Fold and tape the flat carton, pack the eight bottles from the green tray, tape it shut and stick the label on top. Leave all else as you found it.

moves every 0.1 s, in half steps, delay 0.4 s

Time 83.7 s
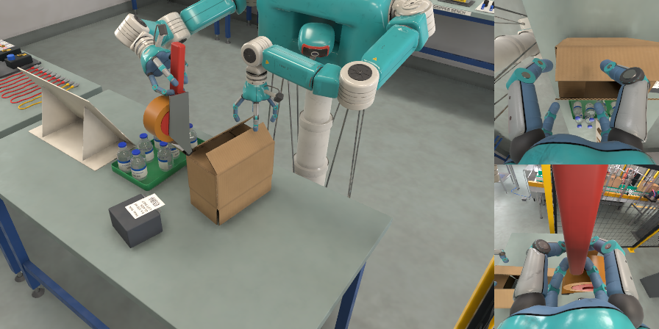C538 R458629489561537430424553462027t500480622i520500622m500520622r479500622e441633594 L506677529500600501500501400090t500552623i552500623m500449623r448500623e567627491

R505556509i463504472m498458459r541503461 L502534500
R505546507i463504472m498458459r541503461 L502530500i498500500r501500500
R507536505i463504472m498458459r541503461 L502524498
R507532507i463504472m498458459r541503461 L502522498t500500501
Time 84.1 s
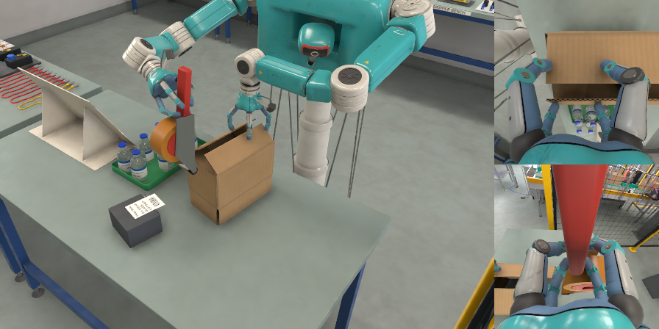C538 R460642487561536429424552461027t500480622i520500622m500520622r479500622e444640595 L503685532500600501500501400091t500552623i552500623m500448623r448500623e565632495

R505530507i463504472m498458459r541503461 L502524498i498500501m500501501
R503518505i463504473m498458459r541503461
Ri463504473m498458459r541503461 L504516499i498500501
R500496500i463504473m498458459r541503461 Lr499500500
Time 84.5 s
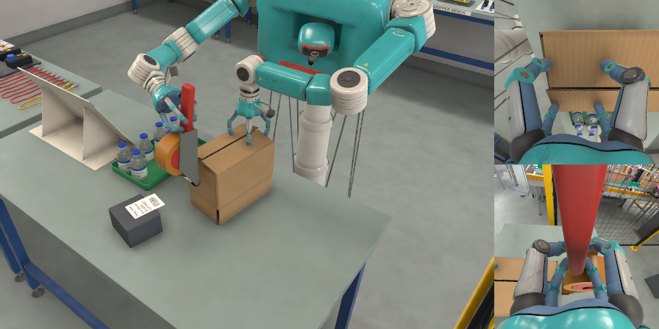C538 R462654489561536429424552461027t500480622i520500622m500520622r479500622e446646597 L503690532500600501500501400091t500552623i553500623m500448622r448500623e566634496

Ri463504473m498458459r541503461 Li497500501
Ri463504473m498458459r541503461 Lm500501501
Ri463504473m498458459r541503461 Lt500501500
Ri463504473m498458459r541503461 Lm500501502
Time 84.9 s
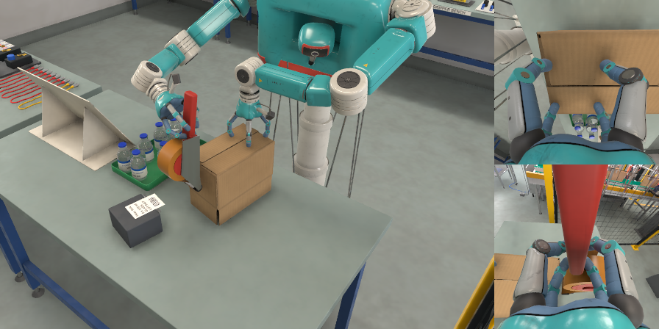C538 R463660490561536429424552461027t500480622i520500622m500520622r479500622e447648598 L503692532500600501499501400090t500551623i553500623m500448623r449500623e566635497

R498496498i463504473m498458459r541503461
Ri463504473m498458459r541503461
Ri463504473m498458459r541503461 Lm500501501
Ri463504473m498458459r541503461 Li496500501
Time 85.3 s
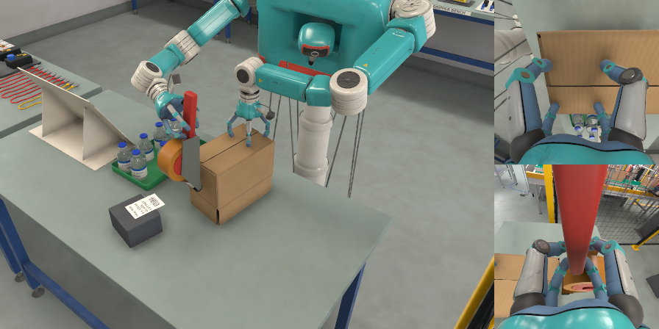C538 R463660490561536429424552461027t500480622i520500622m500520622r479500622e447648598 L503692532500600501499501400090t500551623i552500623m500448623r449500623e565635497

R500496500i463504473m498458459r541503461
R503496505i463504473m498458459r541503461 Lt500502500m500501500
R516498514i463504473m498458459r541503461 L504514499
R523500525i463504473m498458459r541503461 L504512499
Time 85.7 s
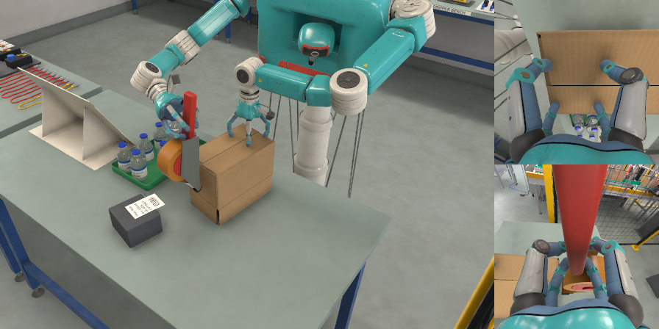C538 R462660489561536429424552461027t500480622i520500622m500520622r479500622e447648597 L503692532500600501499501400090t500551623i552500623m500448624r448500623e565635497

R526498528i463504473m498458459r541503460
R521496523i463504473m498458459r541503460 L504510499
R514498514i463504473m498458459r542503458
Ri464504474m498458459r542503459 Lr500500501
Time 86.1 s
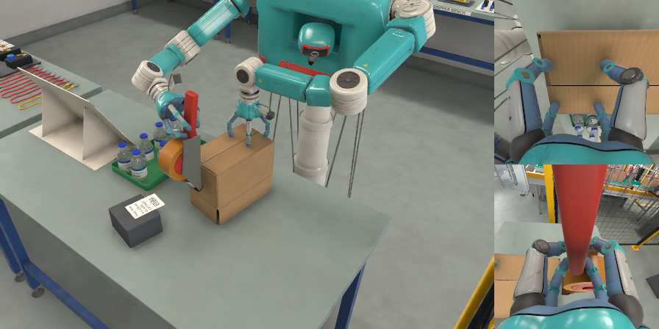C538 R464660490561536429424552461027t500480622i520500622m500520622r479500622e447649599 L503692532500600501499501400090t500551623i552500623m500448624r448500623e565635497

Ri464504474m498458459r542503458
Ri464504474m498458459r542503458 Li495500501m500501500
Ri464504474m498458459r542503458 Lt500499500
R505496505i464504474m498458459r542503459 Lr501500500
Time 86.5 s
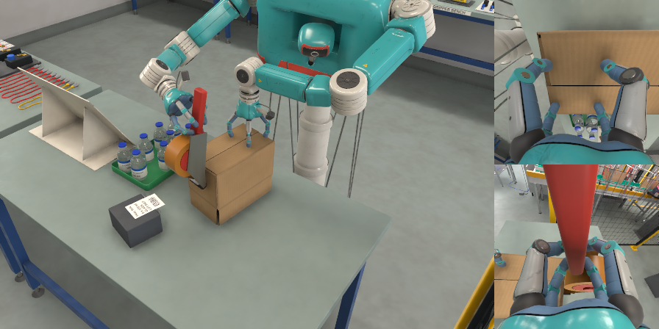C538 R467660494560536429423550461028t500480622i519500622m500521622r479500622e446652604 L503692532500600501499501400091t500552623i552500623m500448623r448500623e565635497

R507488505i464504474m498458459r542503459
R505470505i464504474m498458459r542503458
R505458505t499526484i464504474m498458459r542503458
R505452505t499526484i464504474m498458459r542503458 Lr501500501
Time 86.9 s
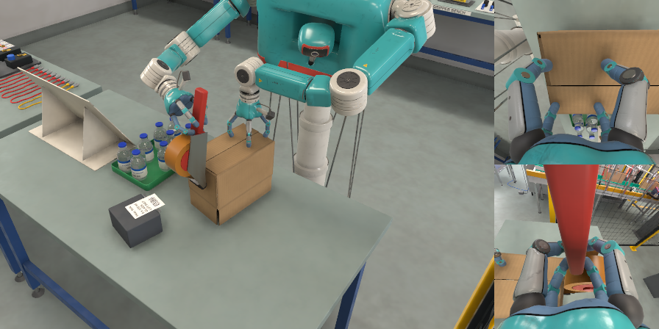C538 R468660495560536428423550461027t500480622i520500622m500521622r479500622e446652604 L503692532500600501499501400091t500553623i552500623m500448623r448500623e566635497

R506454503t499526484i465504474m498458459r542503458 Lm500501500
R506454503t499526484i465504474m498458459r542503458
R507456507t499526484i465504474m498458459r542503458
R510460512503500496500t499526484i465504474m498458459r542503458 Li494500501
